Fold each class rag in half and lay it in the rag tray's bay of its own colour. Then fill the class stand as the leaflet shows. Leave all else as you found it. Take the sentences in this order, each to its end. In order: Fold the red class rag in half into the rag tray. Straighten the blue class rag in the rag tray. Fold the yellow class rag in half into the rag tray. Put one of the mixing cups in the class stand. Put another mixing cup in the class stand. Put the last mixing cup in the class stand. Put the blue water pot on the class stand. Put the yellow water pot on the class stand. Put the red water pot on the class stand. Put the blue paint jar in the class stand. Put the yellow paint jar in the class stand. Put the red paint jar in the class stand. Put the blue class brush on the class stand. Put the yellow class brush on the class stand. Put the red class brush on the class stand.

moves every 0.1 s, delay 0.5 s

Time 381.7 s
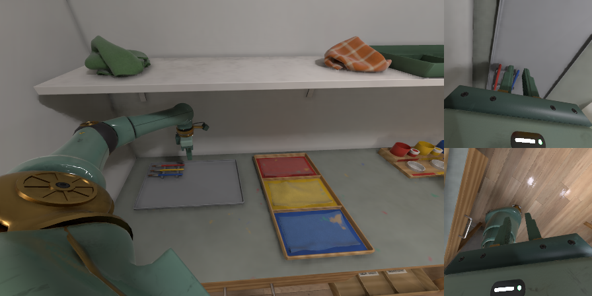C539 R602627241504600504575499434030e613578168 L463631391500600499515499401020e420565335 E541539

Le509520495
hold
hold
hold
hold
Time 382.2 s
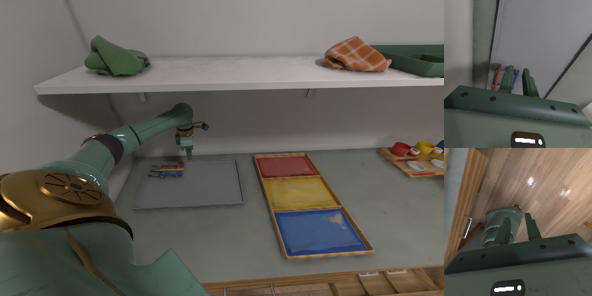C539 R602627241504600504575499434030e613578168 L463631391500600499515499401020e422574332 E541539

L494503500500500498500
L486508501501501495500
L477514502501502491500e483505488
L470518503501502489500e481506485
L466521502502502487500e481505484
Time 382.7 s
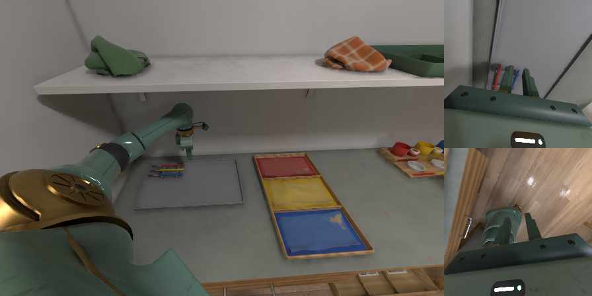C539 R602626241504600504575499434030e613578168 L463631391500600499515499401020e424579331 E541539

L466520502502502486500e483505484
L470516501502502486500
L477513500502502487500
L484509498502502488500
L490506495502502489500
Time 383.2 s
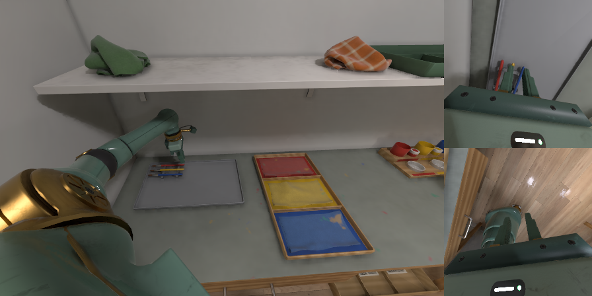C539 R602626241504600504575499434030e613578168 L452637392514599500513499401020e417580326 E541539

L493503491501502488500
L494503488501502488500
L495502487501502489500
L496501488501502491500
L498501490501501493500
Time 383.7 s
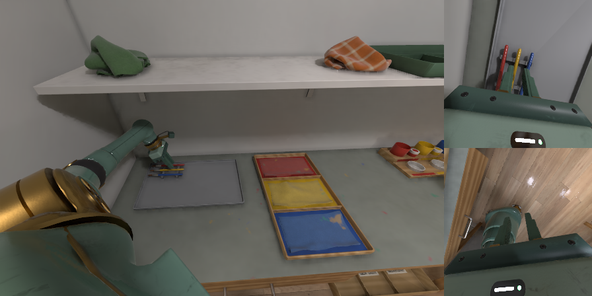C539 R602627241504600504575499434030e613578168 L439645392539592503508499400020e412583320 E541539

L499501493501501495500
hold
hold
hold
L500504499
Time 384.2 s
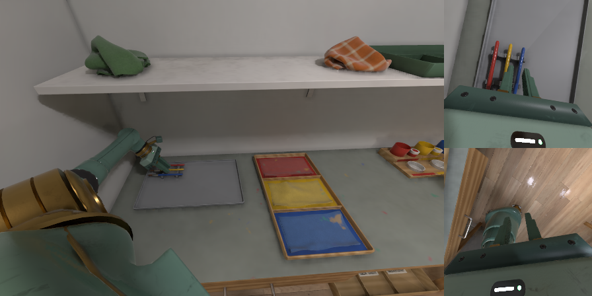C539 R602627241504600504575499434030e613578168 L436646386556583503505500400020e408586314 E541539

L500509499
L501513499
L501515499
L500513499
L500510500
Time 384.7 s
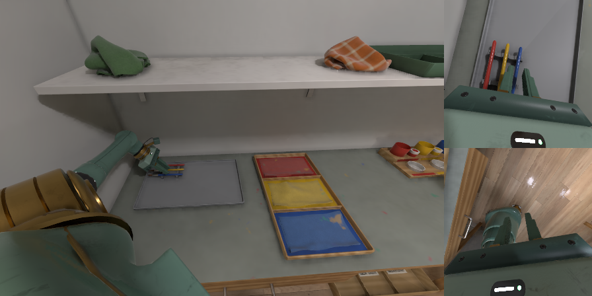C539 R602627241504600504575499434030e613578169 L436647385559581503504501400020e408588313 E541539

L500507500
L500504500
L500502499
hold
hold
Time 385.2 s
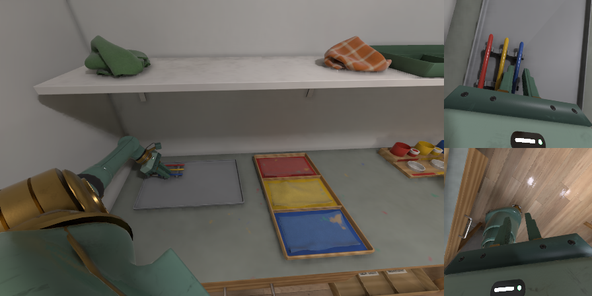C539 R602627241504600504575499434030e613578168 L436654385559581503504501400020e411590313 E541539

L499499500500500500480
hold
L500500500
hold
hold
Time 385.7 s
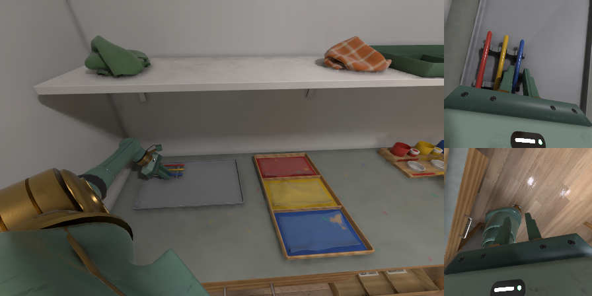C539 R602627241504600504575499434030e613578169 L437656385559581503504501400020e412591314 E541539

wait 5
L500497500
L501494500
L501490500
L502488500
L503487500
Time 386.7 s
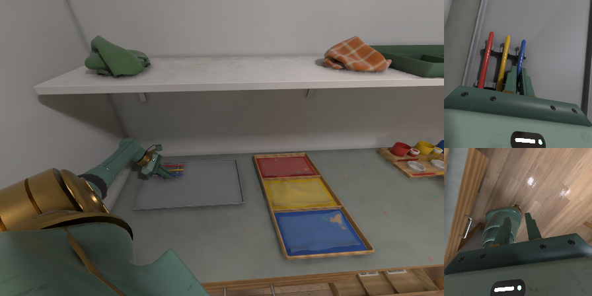C539 R602627241504600504575499434030e613578168 L436656385559581503504501400008e412591314 E541539

L504487500
L505487501501501501500
L506487503502503503500
L509487506504505505500
L512487509506506507500
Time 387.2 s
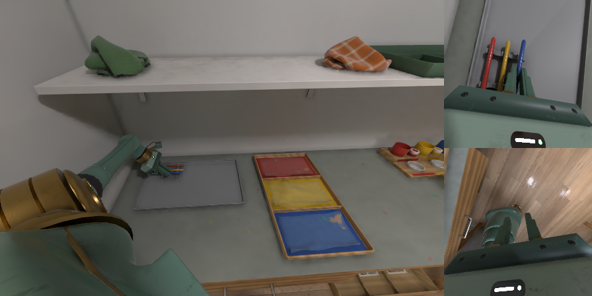C539 R602627241504600504575499434030e613578169 L437651385559581503504501400008e410590313 E541539

L514487511507507508500
L514487511508509510500
L514487512509510511500
L513488512509509511500
L512489512509509510500
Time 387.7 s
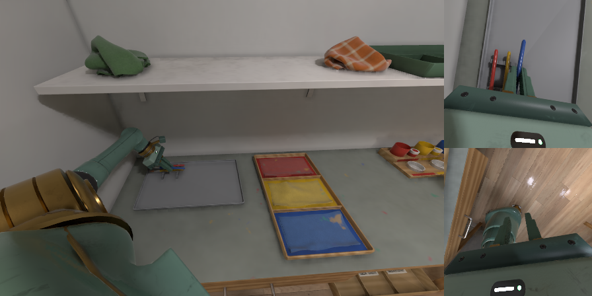C539 R602627241504600504575499434030e613578168 L441644387554584504499505400008e408587313 E541539

L511491510509509510500
L509492509508508509500
L508492509508508509500
L508491509508508509500
L507492508508508510500
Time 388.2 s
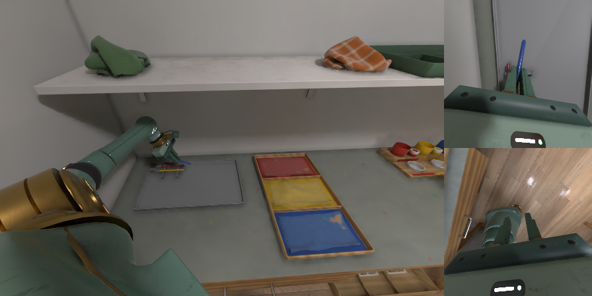C539 R602627241504600504575499434030e613578168 L449638393538592510480519404008e409584317 E541539

L507492508509509510500
L508492509509509510500
L508492509509509511500
L508492509509510511500
L508492509510510511500
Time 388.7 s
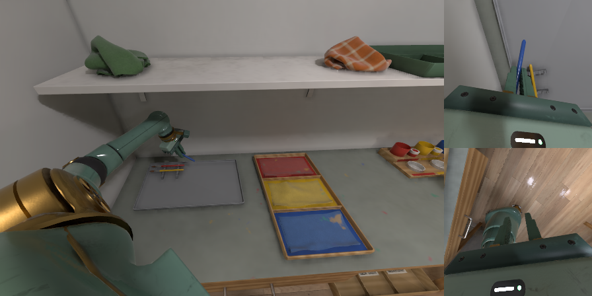C539 R602627241504600504575499434030e613578168 L454633399521596521459528413008e412582322 E541539

L508493509510509511500
L507493509509509511500
L507492509509510512500
L508492509510510512500
L508491508510510511500
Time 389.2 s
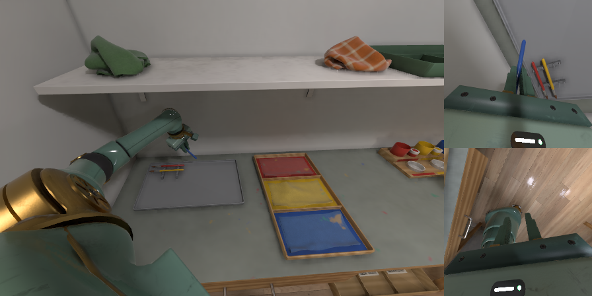C539 R602627241504600504575499434030e613578168 L458629404507594535438531428008e415581324 E541539

L507492508509509510500
L507492508509509510500
L507493508509509510500
L506493508509509510500
L506493507508508510500
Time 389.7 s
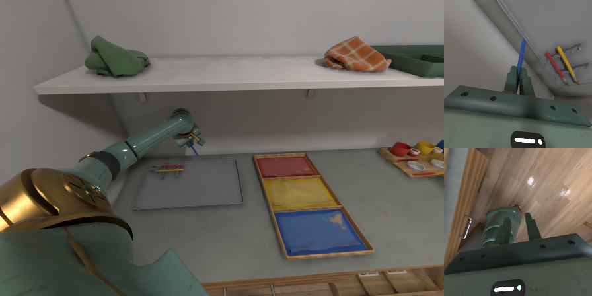C539 R602627241504600504575499434030e613578168 L462625409495586550420526446008e419582326 E541539

L506494506507508509500
L506494506507508508500
L505494506507507508500
L505495505507506507500
L505495505506506506500
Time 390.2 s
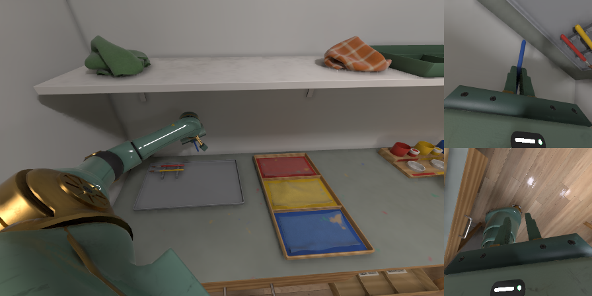C539 R602627241504600504575499434030e613578168 L466621413489576564409518463008e420582327 E541539

L504496504505505506500
L503496503504504505500
L503497502503504504500
L502497502503503503500
L501498502502502502500
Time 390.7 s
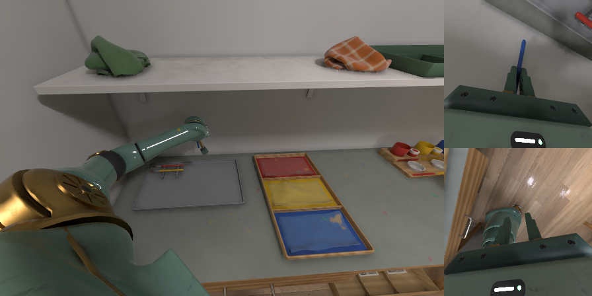C539 R602627241504600504575499434030e613578168 L469619416488566574403508477008e422582327 E541539

L501499501501501502500
L500499500501501501500
hold
hold
hold
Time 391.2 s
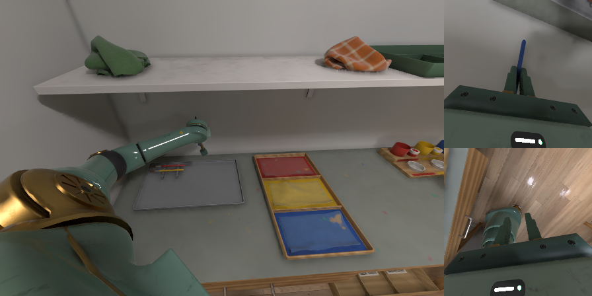C539 R602627241504600504575499434030e613578168 L471617418488560579401501484008e422582328 E541539

hold
L501499500e497488506
Le495477510
L499499500e495475510
Le497478509
Le498480508
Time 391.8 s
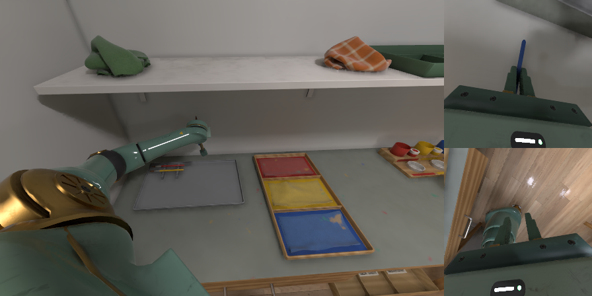C539 R602627241504600504575499434030e613578168 L471617418488559580401500485008e422582328 E541539

Le499481507
Le500482507
Le501484506
Le501485505
Le502485505
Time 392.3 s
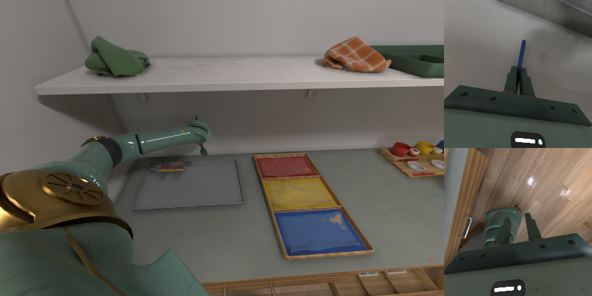C539 R602627241504600504575499434030e613578169 L471617418488558580401500485008e420571333 E541539

Le502487505
hold
L500500499
hold
hold
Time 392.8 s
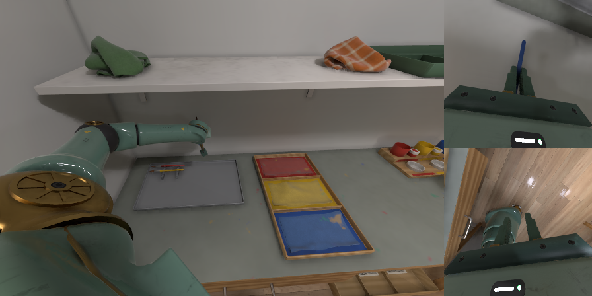C539 R602627242504600504575499434030e613578168 L471617418488559580401500485008e421562336 E541539

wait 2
B501499500
B502498500
B503497500
B504496500
B504495500
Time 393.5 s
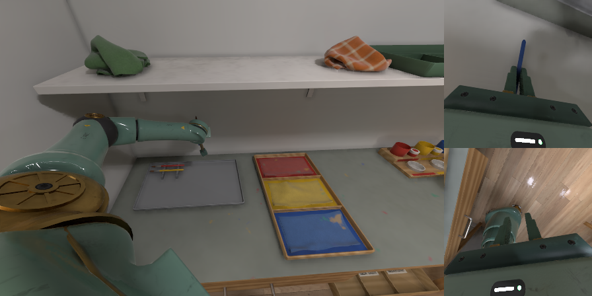C539 R602626241504600504575499434030e613578168 L471617418488559580401500485008e421560336 E541539

B505494500
B507493500
B508492500
B509491500
B510490500
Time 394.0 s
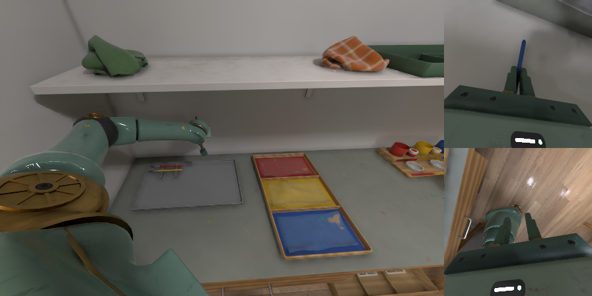C539 R602626241504600504575499434030e613578168 L471617418488559580401500485008e420560336 E541539

B510489500
B511488500
B513487500
B514486500
B514485500
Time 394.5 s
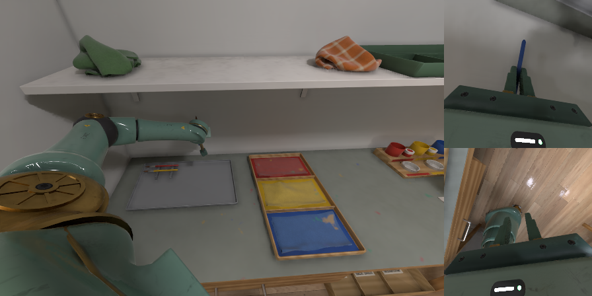C539 R602626241504600504575499434030e613578168 L471617418488559580401500485008e421560336 E541539

B515484500
B516483500
B517482500
B518481500
B519480500
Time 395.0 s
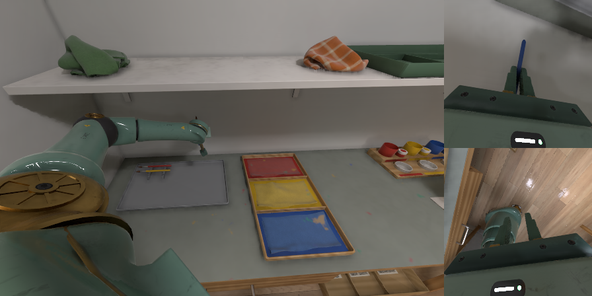C539 R602626241504600504575499434030e612578168 L471617418488559580401500485008e419560336 E541539

B519480500
B520479500
B521478500
B522477500
B523476500
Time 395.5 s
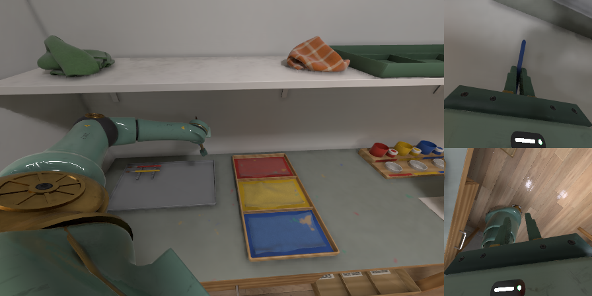C539 R602626241504600504575499434030e612578168 L471617418488559580401500485008e419560336 E541539

B523475500
B524475500
B525475500
B525474500
B526472500
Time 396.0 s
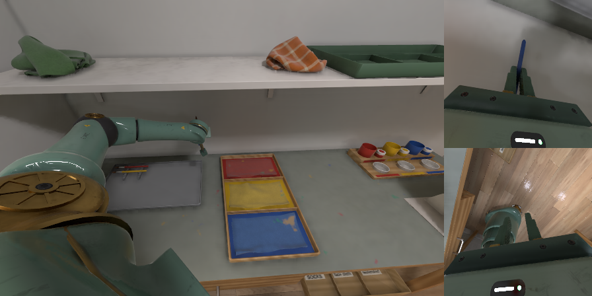C539 R602626241504600504575499434030e612578168 L471617418488559580401500485008e419560336 E541539

B527472500
B527472500
B527471500
B528470501
B529470501
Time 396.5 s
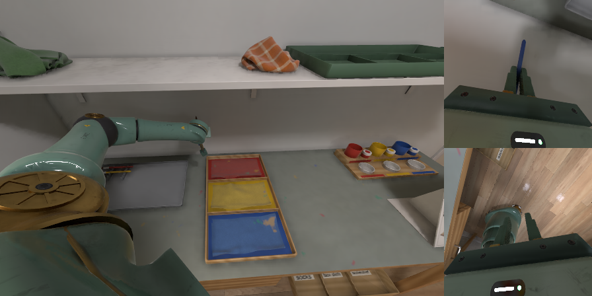C539 R602626241504600504575499434030e611578168 L471617418488559580401500485008e419560336 E541539

B530469500
B530468500
B530468500
B530468500
B531468500
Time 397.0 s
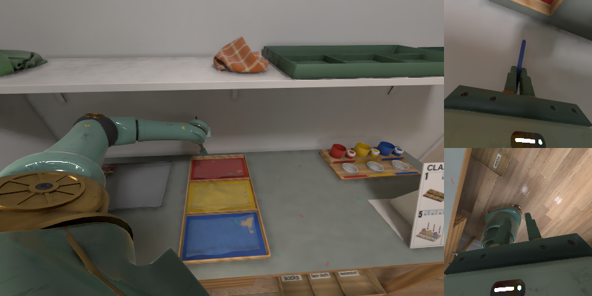C539 R602626241504600504575499434030e611578168 L471617418488559580401500485008e419560336 E541539

B531467500
B532467500
B532467500
B532466500
B532466500
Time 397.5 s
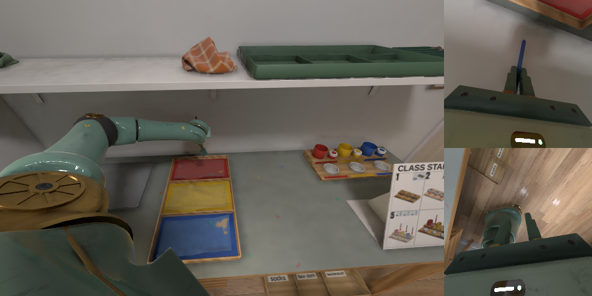C539 R602626241504600504575499434030e611578168 L471617418488559580401500485008e418560336 E541539

B533466500
B533465500
B533465500
B533465500
B533465500
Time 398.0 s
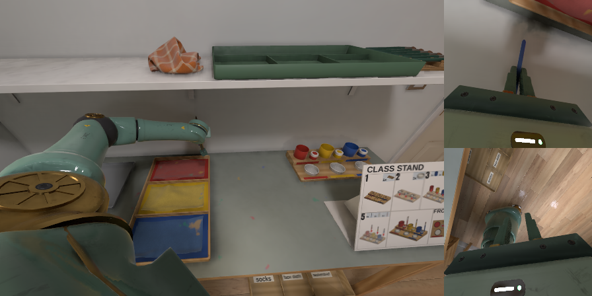C539 R602626241504600504575499434030e611578168 L471617418488559580401500485008e418560336 E541539

B533465500
B533465500
B533465500
B534465500
B534466500
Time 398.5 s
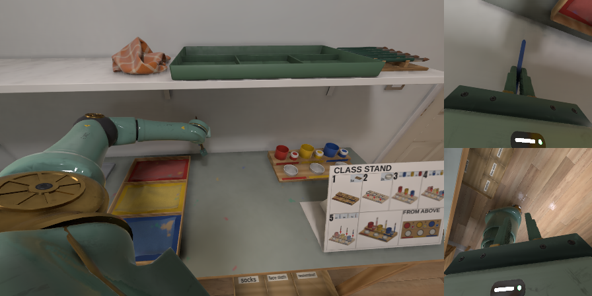C539 R602626241504600504575499434030e611578168 L471617418488559580401500485008e418560336 E541539

B533466500
B533465500
B533465500
B532466500
B532466500
